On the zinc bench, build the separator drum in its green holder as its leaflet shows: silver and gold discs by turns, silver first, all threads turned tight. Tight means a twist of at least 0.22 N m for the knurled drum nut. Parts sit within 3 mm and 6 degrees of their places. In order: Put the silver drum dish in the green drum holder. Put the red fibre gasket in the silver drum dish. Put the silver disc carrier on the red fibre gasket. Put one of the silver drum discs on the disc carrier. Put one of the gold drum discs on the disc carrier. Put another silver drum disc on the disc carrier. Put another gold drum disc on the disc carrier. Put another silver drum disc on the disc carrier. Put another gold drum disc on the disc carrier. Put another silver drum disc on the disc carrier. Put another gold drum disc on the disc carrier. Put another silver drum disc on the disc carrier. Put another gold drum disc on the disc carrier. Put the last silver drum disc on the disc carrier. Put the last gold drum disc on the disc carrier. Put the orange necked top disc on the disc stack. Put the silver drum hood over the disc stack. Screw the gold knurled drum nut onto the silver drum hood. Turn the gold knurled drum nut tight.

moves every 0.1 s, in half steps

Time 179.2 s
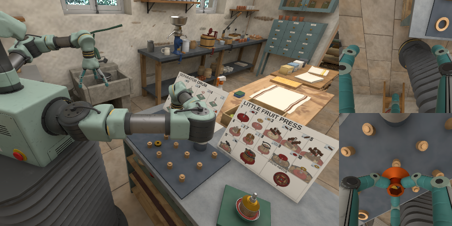C534 R512644418500600501452500412023t500481631i517510631m483510631e521578351 L390607487500600500596500471142t500582647i571459647m429459647e321557475

R587476375498486500500
R587474375500484498500
R587474375500484500500
R587474375500484500500i492495495m508495495e468540400
R587476375498484500500
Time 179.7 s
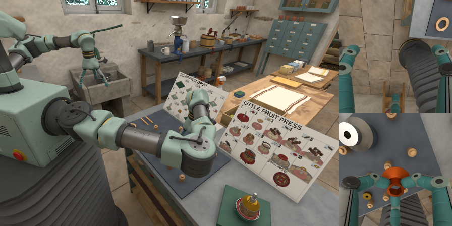C534 R529640394500600501461501408023t500481631i517509631m483509631e516585326 L390607487500600500596500471142t500582647i571459647m429459647e321557475

R587476375498484500500
R587476375499484498500
R588474373499484498500
R590474373499484498500e473502448
R588474373498486500500
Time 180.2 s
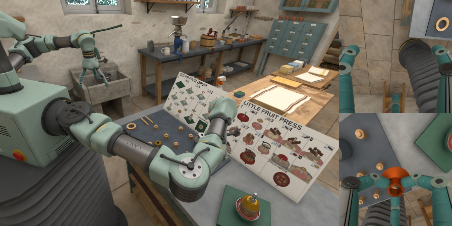C534 R547636370500600501471501404023t500481631i517509631m483509631e510588311 L390607487500600500596500471142t500582647i571459647m429459647e321557475

R589474375500486500500
R587474375500486500500
R587474375500488498500
R587474377499488498500e497476495
R587474379499490498500e504476507
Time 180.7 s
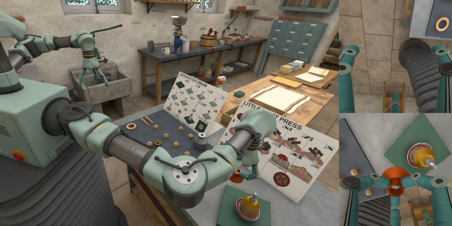C534 R565631346500600501479501402023t500481631i517509631m483509631e507584306 L390607487500600500596500471142t500582647i571459647m429459647e321557475

R577476391499492498500e514478518
R563480410499494498500
R542486436
R521490462
hold
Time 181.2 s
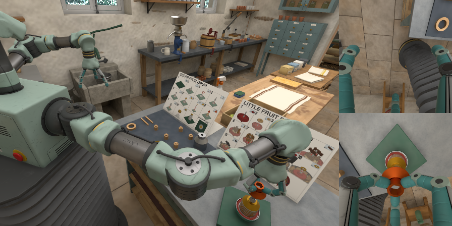C534 R575629331500600501482501402023t500481631i517509631m483509631e508581309 L390607487500600500596500471142t500582647i571459647m429459647e321557475

hold
R499496498
hold
hold
R500520502
R501544504
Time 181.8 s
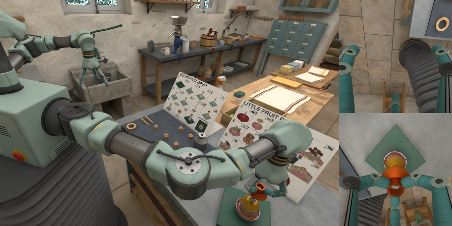C534 R575630331500600500482501402023t500481631i517509631m483509631e508581309 L390607487500600500596500471142t500582647i571459647m429459647e321557475

R501570504
R500582502
R498576500e501538504
R496560499
R496536499
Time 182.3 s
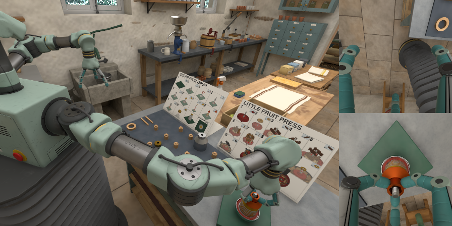C534 R576644331500600500482500402023t500481631i517509631m483509631e508587309 L390607487500600500596500471142t500582647i571459647m429459647e321557475

hold
hold
hold
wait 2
Rt500503499i496498498m504497498
R498494500t500499500i499500500m501500500
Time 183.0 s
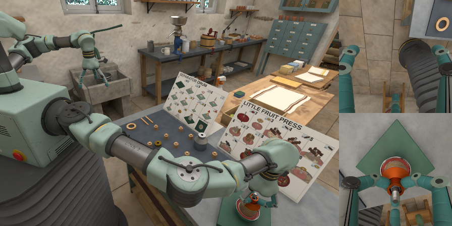C534 R576646331501600500482501402023t500481631i517509631m483509631e508588309 L390607487500600500596500471142t500582647i571459647m429459647e321557475

R498492500t500498500i501501500m499501500
R496488499t500497500i502501500m498501500
R496470499t500497500i503502500m497502500
R495448503t500492501i507504500m493504500
R489426520t500491501i508505500m492505500
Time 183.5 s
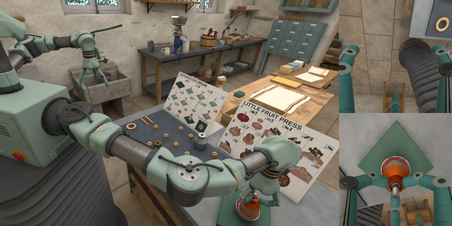C534 R576644331501600501482501402030t500477631i520511632m480511632e508587309 L390607487500600500596500471142t500582647i571459647m429459647e321557475

R481418547i507504501
R468436583m497503501
R458464613e515498530
R451492634500500502500
R450508642
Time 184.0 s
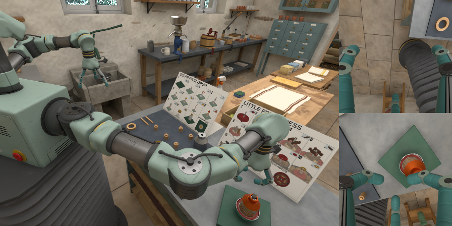C534 R571633347501600500482500402047t500468632i527516633m473516633e510584311 L390607487500600500596500471142t500582647i571459647m429459647e321557475

R447514644
R447518644
R445518645
R447520646
R447520646
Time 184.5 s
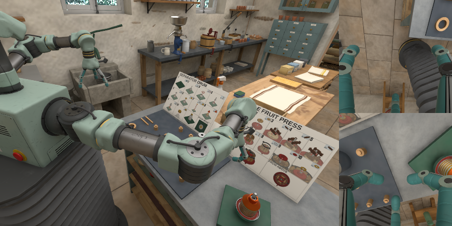C534 R561637376500600500482500402047t500468632i527516633m473516633e515583322 L390607487500600500596500471142t500582647i571459647m429459647e321557475

R447520644
R447520644
R447520644
R448520642
R449520636e514486614 Le506504501
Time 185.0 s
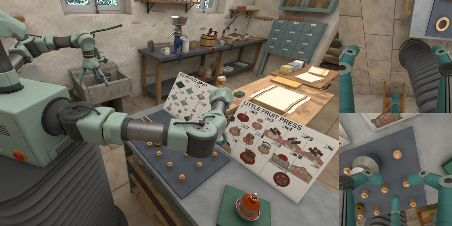C534 R552641404500600500482500402047t500468632i527516633m473516633e520581341 L390607487500600500596500471142t500582647i571459647m429459647e321557475

R456516615
R466510591
R479504555
hold
R492498508
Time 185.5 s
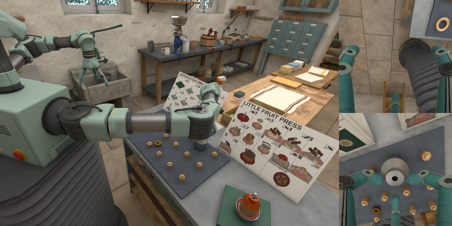C534 R546644421500600500482500402047t500468632i527516633m473516633e521579355 L390607487500600500596500471142t500582647i571459647m429459647e321557475

R496496501
hold
hold
R499518498
R499536496
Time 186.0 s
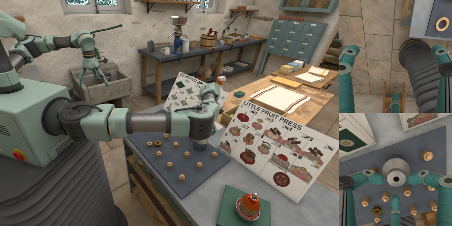C534 R546645422500600500482500402047t500468632i527516633m473516633e521579355 L390607487500600500596500471142t500582647i571459647m429459647e321557475

R499548494
R499544496
R499528498
hold
hold
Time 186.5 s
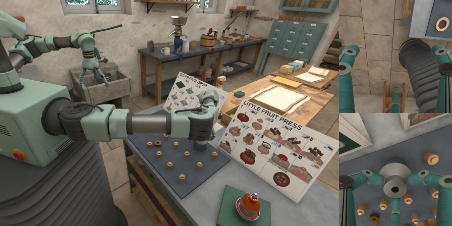C534 R547652421500600500482500402047t500468632i527516633m473516633e521582356 L390607487500600500596500471142t500582647i571459647m429459647e321557475

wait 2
Rt500508500i493496500m507495500
Rt500501500i498499499m502498499
Rt500504498i492496496m507495496
Rt500501500i495498500m505497500
Rt500501501i497498501m501500501
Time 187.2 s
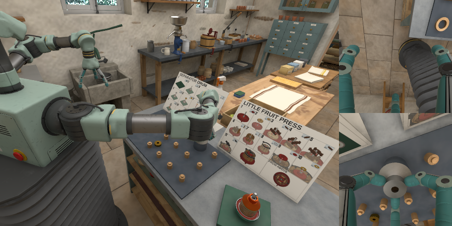C534 R547653421500600500482500402036t500472632i522513631m478512631e521582356 L390607487500600500596500471142t500582647i571459647m429459647e321557475

Rt500505499i496498498m504498498
Rt500510495i489493492m511494492
Rt500514492i484490488m517491488
Rt500513493
R497492497t500512494i485491490m515491491
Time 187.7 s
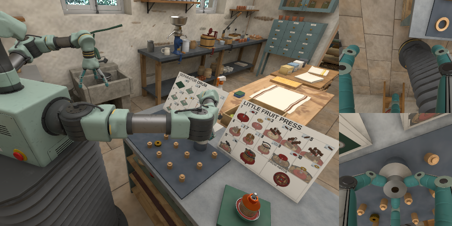C534 R547653421500600500482500402034t500474632i521513631m479512631e521582356 L390607487500600500596500471142t500582647i571459647m429459647e321557475

R497480497
R497458497
R499426498
R499394494
R503372478
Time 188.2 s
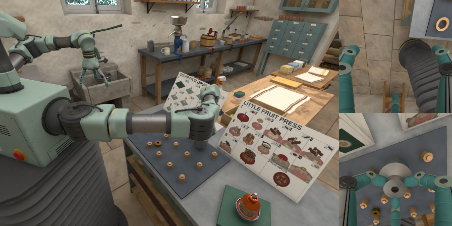C534 R547646421500600500482500402034t500474632i521512631m479512631e521580355 L390607487500600500596500471142t500582647i571459647m429459647e321557475

R511364455
R520376425
R529398398500500500500
R536424377
R540448366
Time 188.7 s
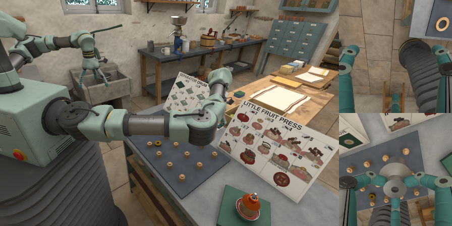C534 R551622407500600501482501402034t500474632i521512631m479512631e520576344 L390607487500600500596500471142t500582647i571459647m429459647e321557475

R542466358
R545478354
R544484352
R544488352
R544488350
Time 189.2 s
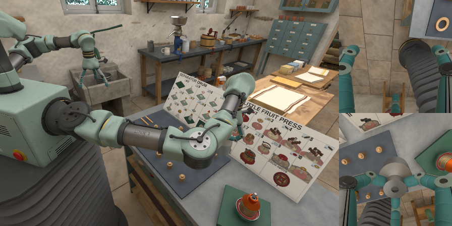C534 R559618383500600501482501402034t500474632i521512631m479512631e517583328 L390607487500600500596500471142t500582647i571459647m429459647e321557475

R546488351e478498437 Le506502501
R546486351e478482439 Le506504501
R544484350e477468443 Le504496499
R544482352e476460453
R543482356e478458462
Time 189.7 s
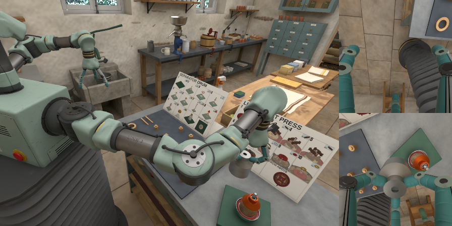C534 R569616351499600501482501402034t500474632i521512631m479512631e512580315 L390607487500600500596500471142t500582647i571459647m429459647e321557475

R539484372e485456476
R531486394e491462487
R522490425e497472497
R510492457e496486499
R503494480e500492502
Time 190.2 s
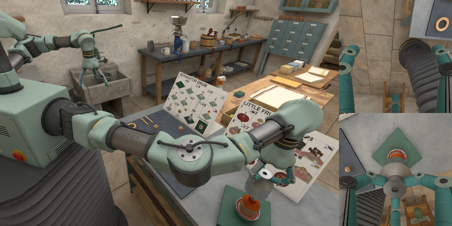C534 R575615331500600501482501402034t500474632i521512631m479512631e510573312 L390607487500600500596500471142t500582647i571459647m429459647e321556475

hold
hold
hold
hold
R497514497502500499500
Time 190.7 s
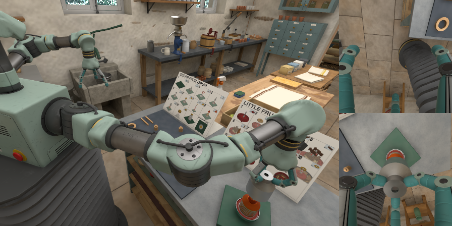C534 R575615331500600501482501402034t500474632i521512631m479512631e509573311 L390607487500600500596500471142t500582647i571459647m429459647e321556475

R496534499503500497500
R496564499
R496586499502500499500
R496596499
R496590501
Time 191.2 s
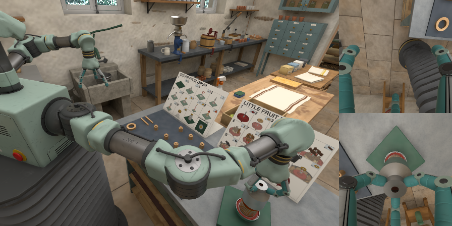C534 R575629331501600502482502402034t500474632i521512631m479512631e508579308 L390607487500600500596500471142t500582647i571459647m429459647e321556475

R496572501
R496552501
R496540499
R497532497
R497530497
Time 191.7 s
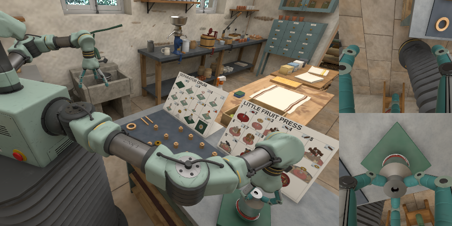C534 R575640331501600502482502402034t500474632i521512631m479512631e507583307 L390607487500600500596500471142t500582647i571459647m429459647e321556475

R497528497t500513492
R496520499
hold
hold
hold
hold
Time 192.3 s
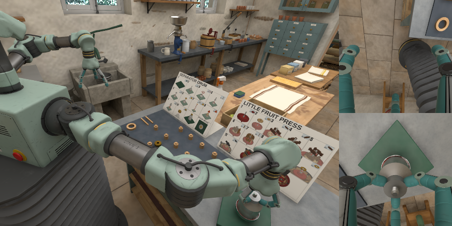C534 R575643331501600502482502402034t500474632i521513631m479512631e507585307 L390607487500600500596500471142t500582647i571459647m429459647e321556475

Rt500506497i492495496m507495497
R499494498t500500501i499500500m501500500
R499492498t500498500i501501500m499501500
R498488500t500497500i502501500m498501500
R496470499t500496499i503502499m497502499
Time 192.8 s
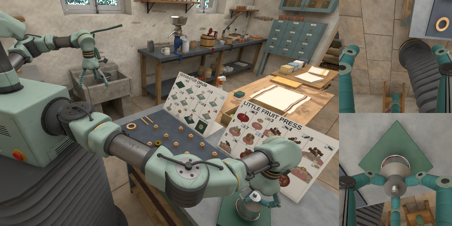C534 R575643331501600502482502402038t500472632i523514632m477513632e507585307 L390607487500600500596500471142t500582647i571459647m429459647e321556475

R493450502500498500500
R475438521500492500500i502501500
R452440544500488500500t500499500i502501501m498501501
R427462571500484500500m498501501e485498476
R409486589500480500500e485512476 Le506504501
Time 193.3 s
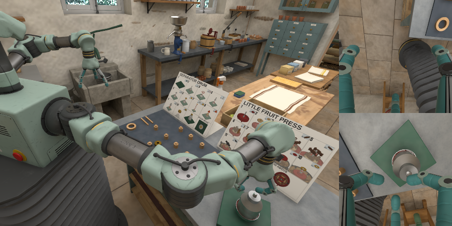C534 R569634338501600502489502401045t500469632i526516632m474515632e506581305 L390607487500600500596500471142t500582647i571459647m429459647e321556475

R399508597500478500500t500500501i501500501m498501501e488522483
R395520602500474500500e492522490
R393528604500474500500m499500501e501518502
R393532604500472502500e507518512
R392532606501472502500e513520522
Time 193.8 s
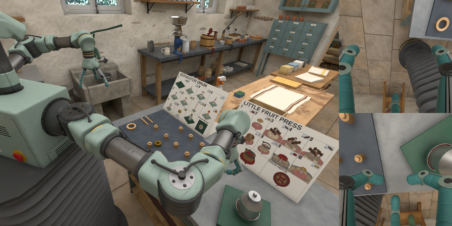C534 R549638359501600501506501400046t500469633i527516633m473516633e504585302 L390607487500600500596500471142t500582647i571459647m429459647e321557475

R393530604501470502500e521516534
R393530604502470500500e524512539
R393532604500468500500e531508553
R393532604500468500500
R393530604500470502500
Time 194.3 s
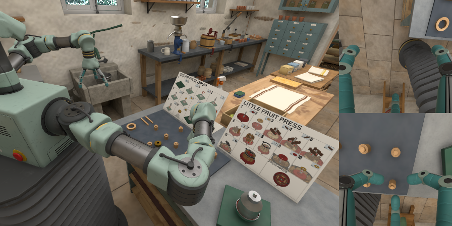C534 R529645379501600501526501404046t500469633i527516633m473516633e509587310 L390607487500600500596500471142t500582647i571459647m429459647e321557475

R393530604500470502500
R393530604501470502500
R393532602502472500500
R393532602502474500500
R393532602500474500500
